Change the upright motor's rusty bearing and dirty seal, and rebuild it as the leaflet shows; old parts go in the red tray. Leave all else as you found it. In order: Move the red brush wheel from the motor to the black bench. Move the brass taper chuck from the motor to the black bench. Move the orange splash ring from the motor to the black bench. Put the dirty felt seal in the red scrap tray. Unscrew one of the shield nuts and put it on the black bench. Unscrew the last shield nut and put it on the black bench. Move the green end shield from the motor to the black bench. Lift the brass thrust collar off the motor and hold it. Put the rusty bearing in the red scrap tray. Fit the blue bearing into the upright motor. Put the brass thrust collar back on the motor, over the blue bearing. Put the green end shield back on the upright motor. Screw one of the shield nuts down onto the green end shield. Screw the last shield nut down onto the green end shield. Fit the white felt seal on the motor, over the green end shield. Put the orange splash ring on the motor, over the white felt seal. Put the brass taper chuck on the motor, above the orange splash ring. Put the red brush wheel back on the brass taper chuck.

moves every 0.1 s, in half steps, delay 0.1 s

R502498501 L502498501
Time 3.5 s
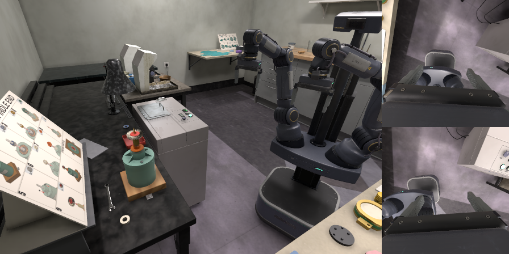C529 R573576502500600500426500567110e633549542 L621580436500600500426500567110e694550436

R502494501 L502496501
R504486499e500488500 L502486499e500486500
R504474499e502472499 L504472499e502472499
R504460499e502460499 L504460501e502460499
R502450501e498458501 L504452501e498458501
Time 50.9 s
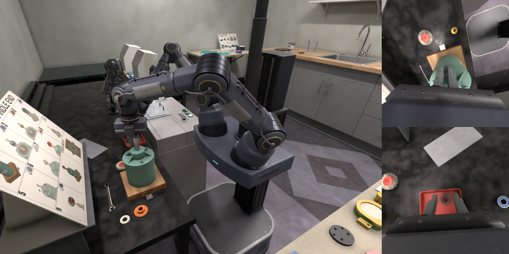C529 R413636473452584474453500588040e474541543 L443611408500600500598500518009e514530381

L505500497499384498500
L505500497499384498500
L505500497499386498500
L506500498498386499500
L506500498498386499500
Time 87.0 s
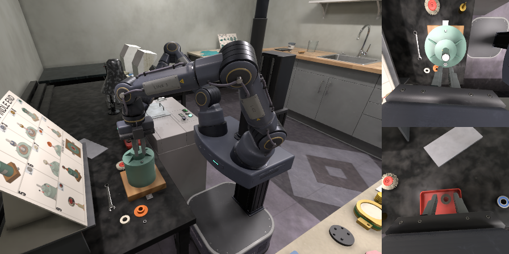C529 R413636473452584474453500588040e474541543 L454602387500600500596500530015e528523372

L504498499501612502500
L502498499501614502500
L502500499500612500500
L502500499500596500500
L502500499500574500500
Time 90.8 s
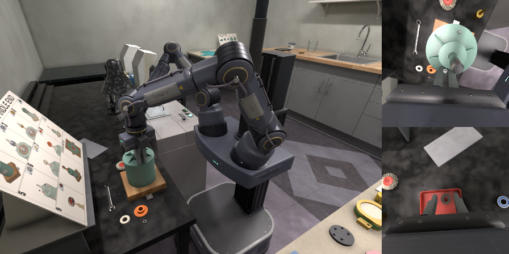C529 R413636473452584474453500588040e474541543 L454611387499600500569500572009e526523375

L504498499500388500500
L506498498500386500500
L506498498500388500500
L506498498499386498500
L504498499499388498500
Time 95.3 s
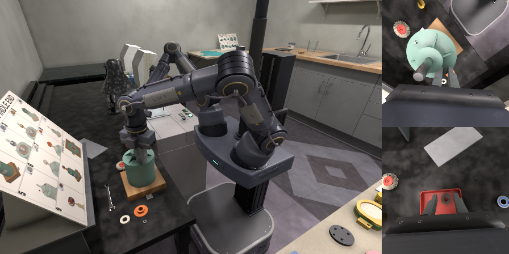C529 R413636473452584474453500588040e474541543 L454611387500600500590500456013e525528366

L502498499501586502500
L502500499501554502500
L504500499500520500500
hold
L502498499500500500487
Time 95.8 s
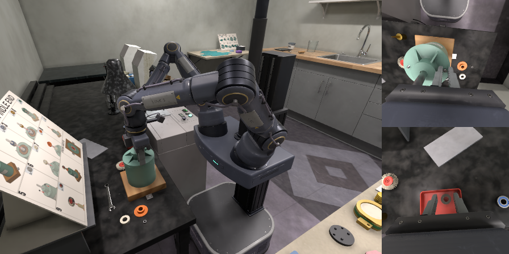C529 R413636473452584474453500588040e474541543 L454611387500600500546500411013e525530362

hold
hold
hold
hold
hold
hold
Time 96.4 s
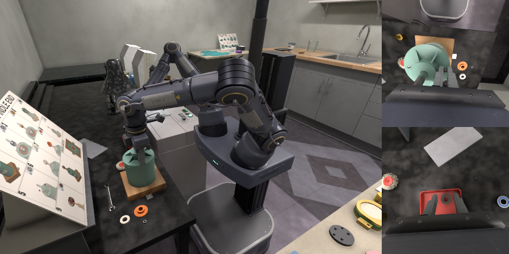C529 R413636473452584474453500588040e474541543 L454611387500600500546500411009e525530362

hold
L504498499500464500500
L504498499500426500500
L504498499500402500500
L504498499500392500500
L504498499500388500500
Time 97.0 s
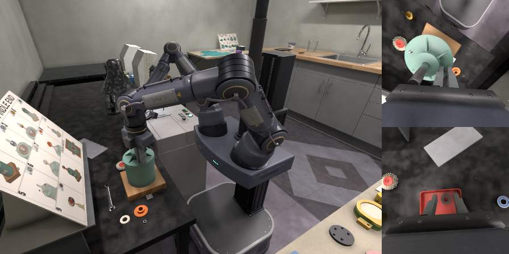C529 R413636473452584474453500588040e474541543 L454611387500600500585501448009e526528365

L504498499499386498500
L504498499499386498500
L504498499500384500500
L504498499500386500500
L504498499500386500500
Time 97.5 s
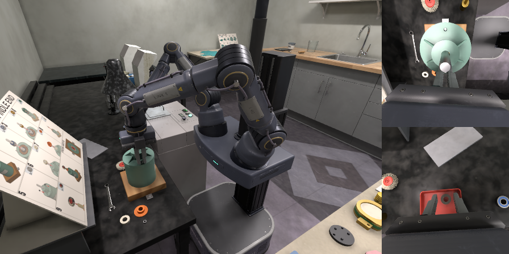C529 R413636473452584474453500588040e474541543 L454611387499600500588500548009e526524372

L504498499499388498500
L504498499499388498500
L504498499499386498500
L504498499500386500500
L504498499500388500500
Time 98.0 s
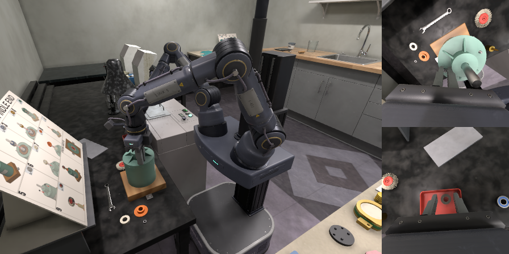C529 R413636473452584474453500588040e474541543 L454611387500600500503500600009e526521379

L504498499500384500500
L504498499500386500500
L504498499500386500500
L504498499500386500500
L504500499499386498500
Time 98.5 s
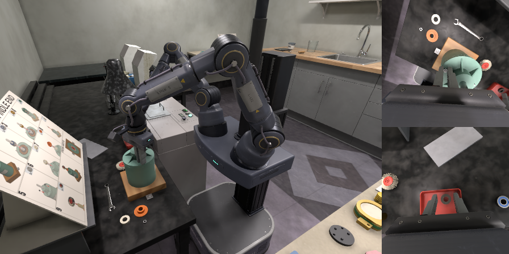C529 R413636473452584474453500588040e474541543 L454611387500600500415500553009e525519387

L504500499499386498500
L504498499500386500500
L504498499500388500500
L504498499500388500500
L504498499498398501500
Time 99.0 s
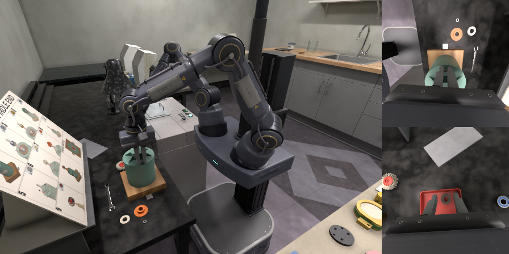C529 R413636473452584474453500588040e474541543 L454611387500600501411500454009e524518396

L504498499498412501515
L504498499500448500504
hold
L502500499500498500500
hold
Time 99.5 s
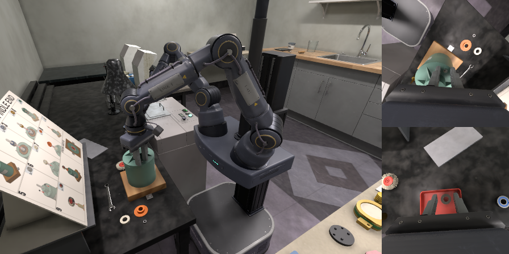C529 R413636473452584474453500588040e474541543 L454611387500600500447500415023e523518402

hold
L502498499500506500500
L502498499500536500500
L504498499500570500500
L504498499500594500500
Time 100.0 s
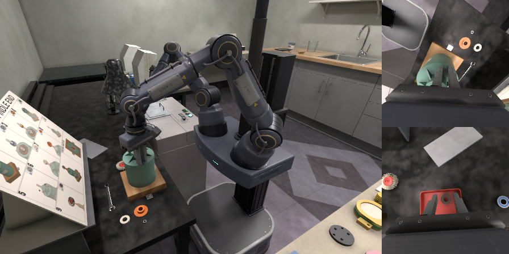C529 R413636473452584474453500588040e474541543 L454611387500600500433500426013e523518402

L502498499500608500500
L502498499500612500500
L502498499500614500500
L504500499500614500500
L502500499502614499500
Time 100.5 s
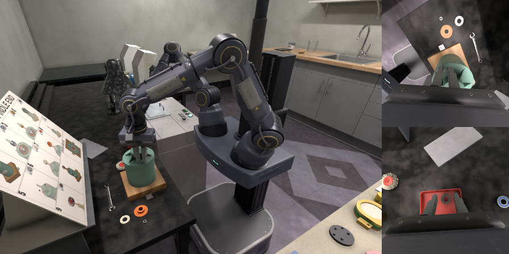C529 R413636473452584474453500588040e474541543 L454611387500600500401500515013e524518393

L502498499502616499500
L502498499500612500500
L502498499501614502500
L502500499500614500500
L503500497500614500500
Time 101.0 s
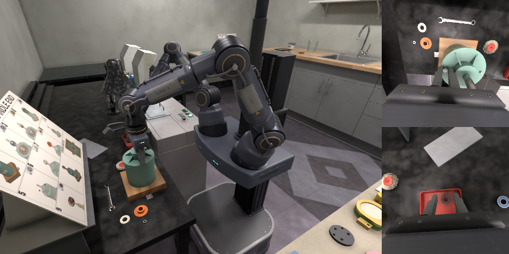C529 R413636473452584474453500588040e474541543 L454611387500600500465500594013e525520384

L504500499500612500500
L504498499500614500500
L502498499500614500500
L502498499500612500500
L502500499500612500500
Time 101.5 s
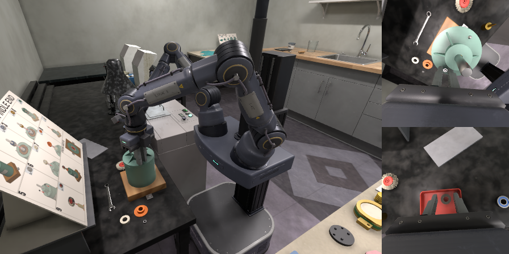C529 R413636473452584474453500588040e474541543 L454611387500600500563500578013e526522376

L502500499500614500500
L502500499500614500500
L502498499500614500500
L502498499500612500500
L504498499500612500500
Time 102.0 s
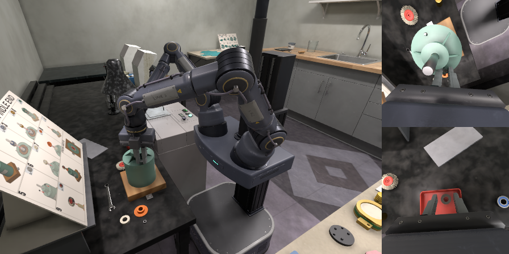C529 R413636473452584474453500588040e474541543 L454611387500600500599500484013e526526369

L502498499502610499500
L502500499502602499500
L502500499500588500500
L504498499501554502500
hold
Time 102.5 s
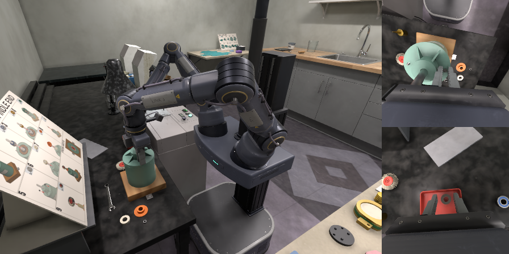C529 R413636473452584474453500588040e474541543 L454611387500600500549500413013e525530363

L502498499500502500500
L502500501500500500487
hold
hold
L502498499
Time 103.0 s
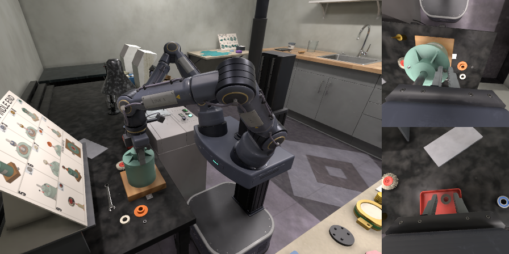C529 R413636473452584474453500588040e474541543 L454611387500600500546500411010e525530362

hold
hold
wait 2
L502498499500464500500
L502498499500426500500
L502498499500402500500
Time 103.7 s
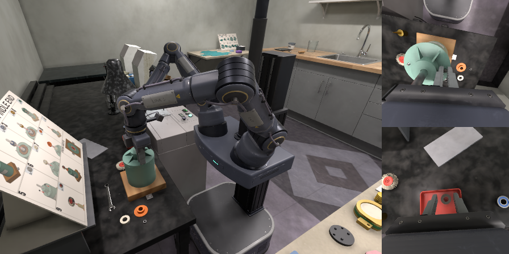C529 R413636473452584474453500588040e474541543 L454611387500600500561500421009e525530363

L502498499500392500500
L503498497500386500500e501488518
L503498497498388501500
L503498497498386501500
L503498497500386500500
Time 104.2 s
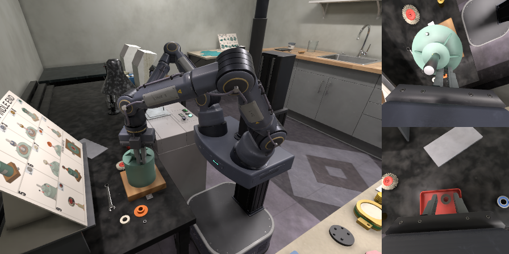C529 R413636473452584474453500588040e474541543 L454611387500600500600500509009e526526369

L503498497500388500500
L504498499499388498500
L504498499499388498500
L504498499500386500500
L506498498500386500500
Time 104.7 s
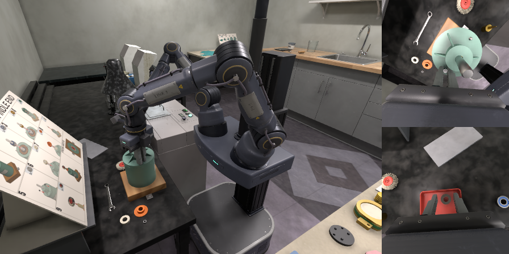C529 R413636473452584474453500588040e474541543 L454611387500600500534500594009e526522377

L506498498499386498500
L506498498499384498500
L506498498499386498500
L504498499500388500500
L504498499500386500500
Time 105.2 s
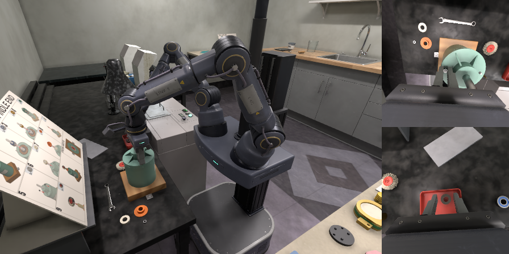C529 R413636473452584474453500588040e474541543 L454611387500600500443500582009e525520384

L504498501499388498500
L504498501499386498500
L504498501500388500500
L504498501500386500500
L504498501500388500500
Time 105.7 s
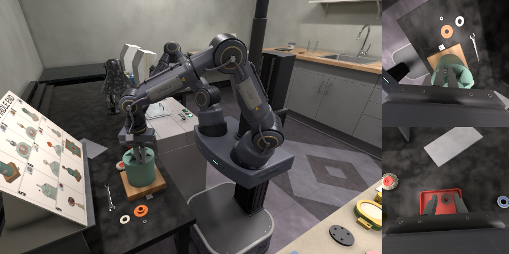C529 R413636473452584474453500588040e474541543 L454611387500600500400500493009e525518392

L504498501500388500500
L504498501500394500500
L504498499500410500514
L502498499500446500504
hold
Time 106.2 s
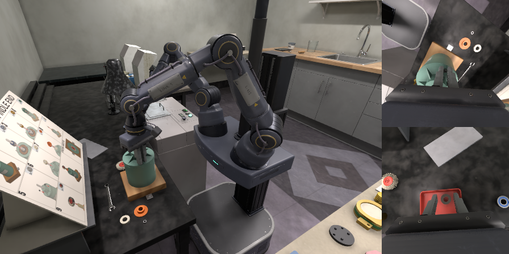C529 R413636473452584474453500588040e474541543 L454611387500600500444500417009e523518401

hold
L504500499500500500500
hold
L502498499500506500500
L502498499500536500500
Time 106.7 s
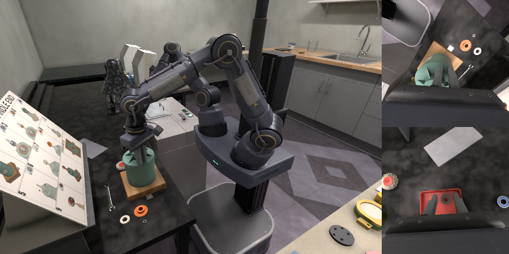C529 R413636473452584474453500588040e474541543 L454611387500600500445500416013e523518402

L502498499500570500500
L503498497500594500500
L502498499500610500500
L502500499500614500500
L502498499500614500500
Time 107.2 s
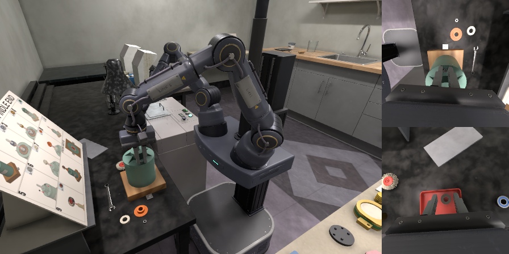C529 R413636473452584474453500588040e474541543 L454611387500600500403500475013e524518396

L504498499502612499500
L504498499502612499500
L502500499500614500500
L502500499500614500500
L502498499500614500500
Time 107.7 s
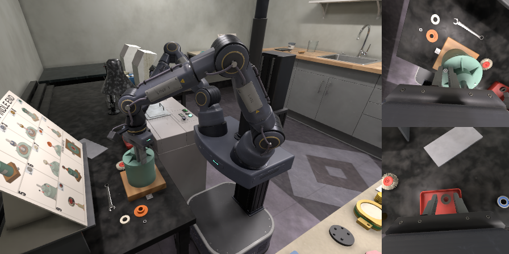C529 R413636473452584474453500588040e474541543 L454611387500600500430501571013e525519387

L501498498500614500500
L504498499500614500500
L504500499502612499500
L502500499502612499500
L502500499500612500500
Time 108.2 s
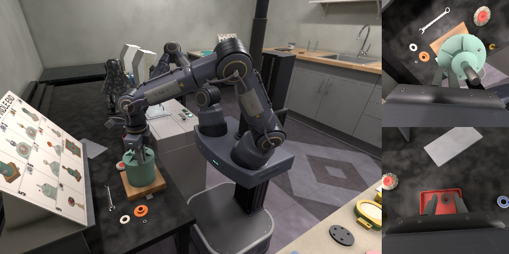C529 R413636473452584474453500588040e474541543 L454611387500600500525500597013e526521379

L502498499501614502500
L504498499500612500500
L504498499500614500500
L502500499500614500500
L502500499500616500500
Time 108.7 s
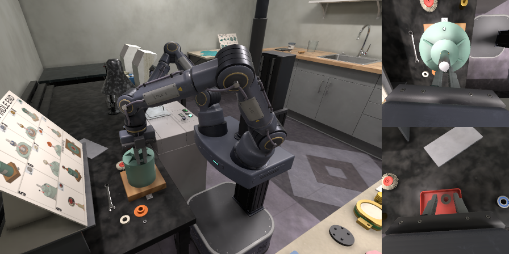C529 R413636473452584474453500588040e474541543 L454611387500600500596500527013e526524371

L502498499500616500500
L502498499501614502500
L502500499502612501500
L504500499500604500500
L502498499500590500500
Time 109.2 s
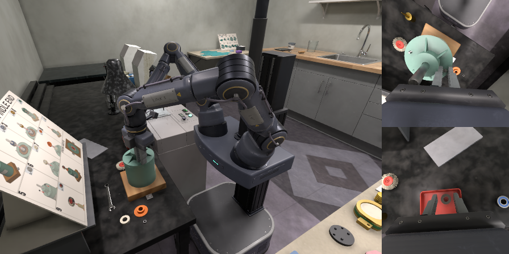C529 R413636473452584474453500588040e474541543 L454611387500600500566500425013e525529363

L502498501500554500500
L502498499500520500500
hold
L502500499500500500487
hold
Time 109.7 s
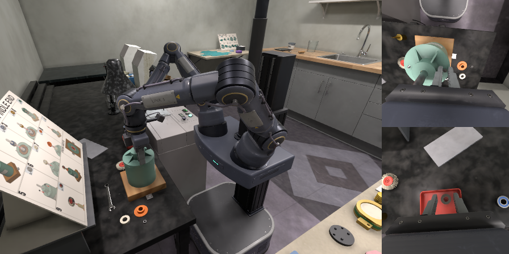C529 R413636473452584474453500588040e474541543 L454611387500600500546500411013e525530362

hold
hold
hold
hold
hold
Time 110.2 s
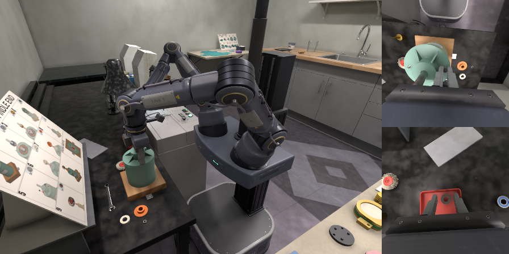C529 R413636473452584474453500588040e474541543 L454611387500600500546500411009e525530362

hold
L504498499500464500500
L504498499500426500500
L504498499500400500500
L504498499500394500500
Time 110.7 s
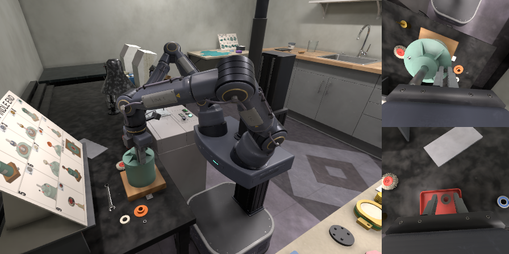C529 R413636473452584474453500588040e474541543 L454611387500600500574500432009e525529364

L504498499500388500500
L504498499498388501500
L504498499498386501500
L504498499500386500500
L504498499500386500500
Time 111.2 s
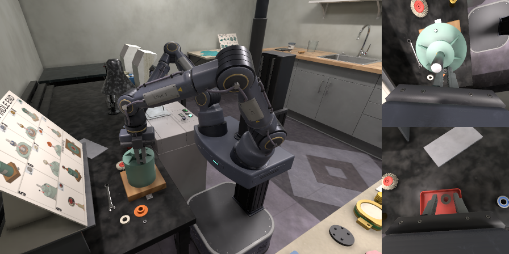C529 R413636473452584474453500588040e474541543 L454611387499600500596501529009e526525371

L504498499499388498500
L504498499499384498500
L504498499500384500500
L504498499500384500500
L504498499500388500500
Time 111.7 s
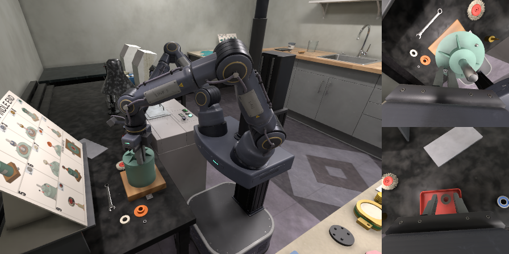C529 R413636473452584474453500588040e474541543 L454611387500600500524500597009e526522378

L504498499500386500500
L504498499500388500500
L504498499500388500500
L504498499500386500500
L504498499500386500500
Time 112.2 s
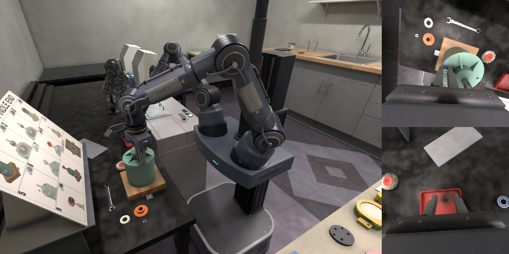C529 R413636473452584474453500588040e474541543 L454611387500600500428500570009e525519386

L504498499500386500500
L504498499500384500500
L504498499500386500500e494498526
L504498499500388500500
L504498499500388500500
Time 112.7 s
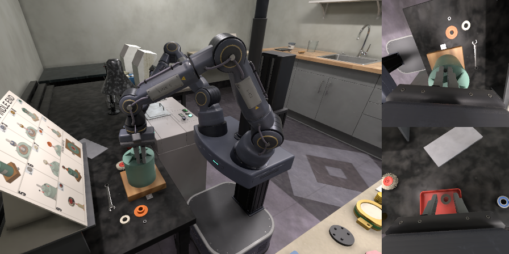C529 R413636473452584474453500588040e474541543 L454611387500600500404500473009e524518394

L504498499500398500500
L504498499500414500515
L504498499500446500504
hold
hold
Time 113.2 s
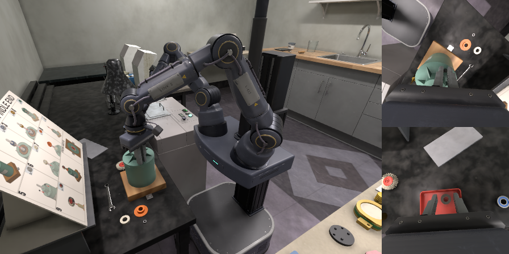C529 R413636473452584474453500588040e474541543 L454611387500600500447500415009e523518401

hold
hold
L502498499500506500500
L502498499500536500500
L502498499500570500500
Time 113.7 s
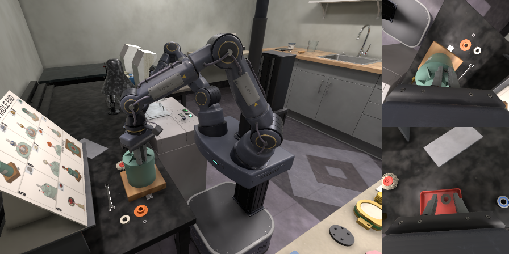C529 R413636473452584474453500588040e474541543 L454611387500600500443500418013e523518401

L502500499500596500500
L502500499500608500500
L502498499500612500500
L502498499500614500500
L502498499502614499500
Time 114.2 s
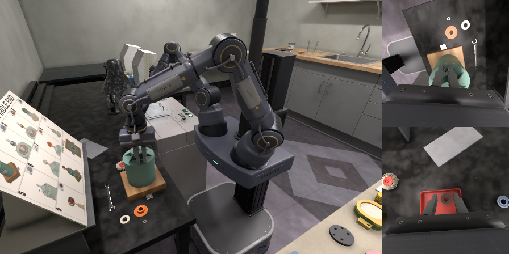C529 R413636473452584474453500588040e474541543 L454611387500600499400500505013e525518392

L504498499502614499500
L504498499500612500500
L502500499500614500500
L502500499500612500500
L502498499500612500500
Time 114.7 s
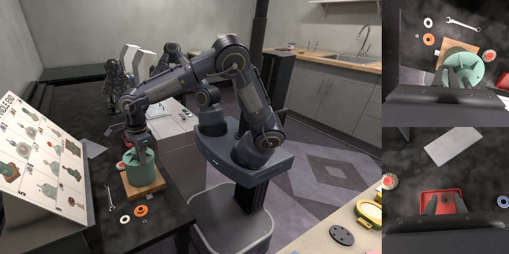C529 R413636473452584474453500588040e474541543 L454611387500600500445500584013e525519385

L504498499500614500500
L502498499502616499500
L502500499502614499500
L502500499500614500500
L504500499500612500500
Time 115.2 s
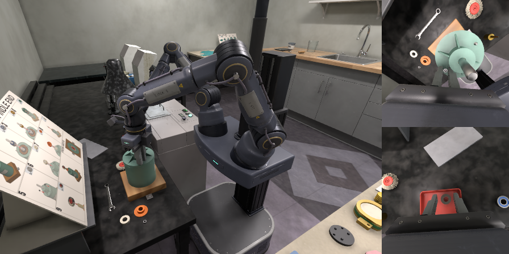C529 R413636473452584474453500588040e474541543 L454611387500600500545500589013e526522377

L504498499500614500500
L502498499501614502500
L502498499501616502500
L502500499500612500500
L502500499500614500500
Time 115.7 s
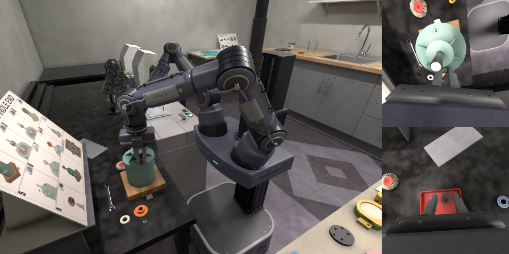C529 R413636473452584474453500588040e474541543 L454611387500600500600500496013e526526368

L502498499500614500500
L504498499500612500500
L504500499500602500500
L502500499500586500500
L502498499500554500500
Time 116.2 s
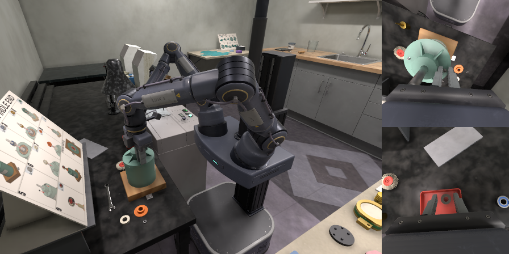C529 R413636473452584474453500588040e474541543 L454611387500600500560500420013e525529363

hold
hold
L502500501501500502487
hold
L502498499500500500500
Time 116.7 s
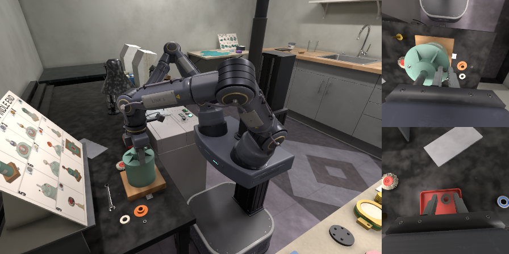C529 R413636473452584474453500588040e474541543 L454611387500600500546500411013e525530362

hold
hold
hold
hold
hold
L504500499500464500500
